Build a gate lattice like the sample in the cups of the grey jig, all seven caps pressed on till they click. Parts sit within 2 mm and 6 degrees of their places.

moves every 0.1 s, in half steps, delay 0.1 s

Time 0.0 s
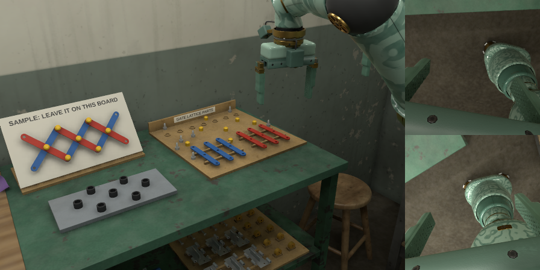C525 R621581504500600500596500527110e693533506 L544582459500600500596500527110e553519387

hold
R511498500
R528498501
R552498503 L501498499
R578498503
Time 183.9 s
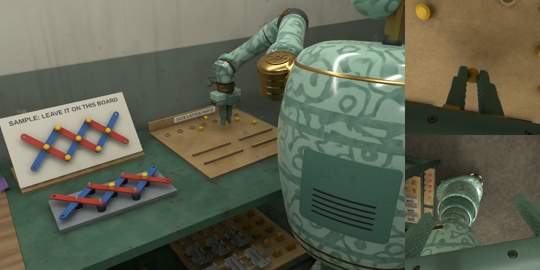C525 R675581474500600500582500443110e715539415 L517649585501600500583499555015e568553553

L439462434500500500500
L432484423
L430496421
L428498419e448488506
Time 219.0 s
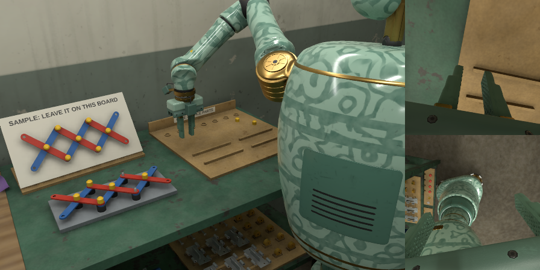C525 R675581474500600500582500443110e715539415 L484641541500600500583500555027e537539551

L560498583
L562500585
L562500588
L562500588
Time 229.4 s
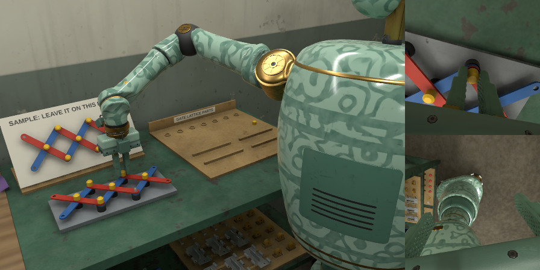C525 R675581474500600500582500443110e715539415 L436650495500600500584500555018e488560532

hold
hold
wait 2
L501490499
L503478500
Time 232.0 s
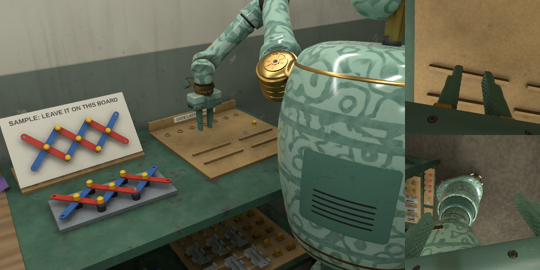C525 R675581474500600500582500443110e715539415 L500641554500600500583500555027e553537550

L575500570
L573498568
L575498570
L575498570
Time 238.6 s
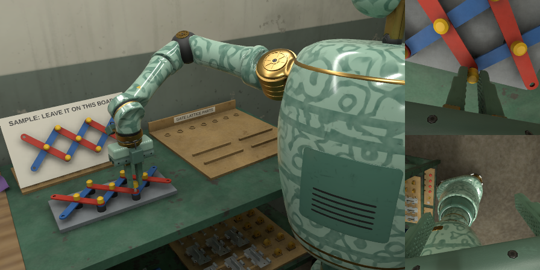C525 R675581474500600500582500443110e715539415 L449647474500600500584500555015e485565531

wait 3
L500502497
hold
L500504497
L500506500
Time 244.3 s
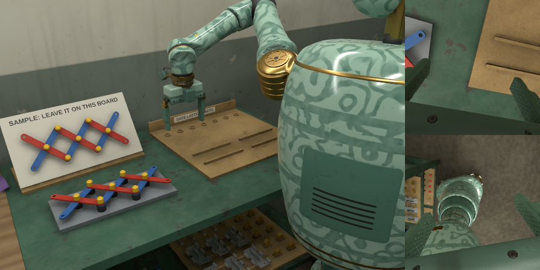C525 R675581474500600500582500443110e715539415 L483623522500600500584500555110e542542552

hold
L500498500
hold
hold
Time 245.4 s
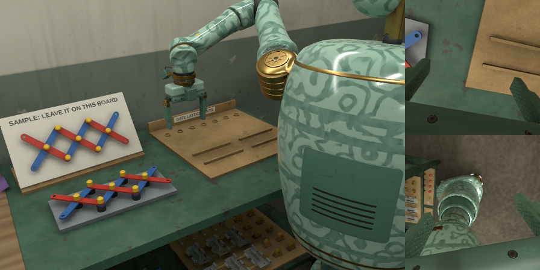C525 R675581474500600500582500443110e715539415 L483623523501600501584499555110e544541552

done
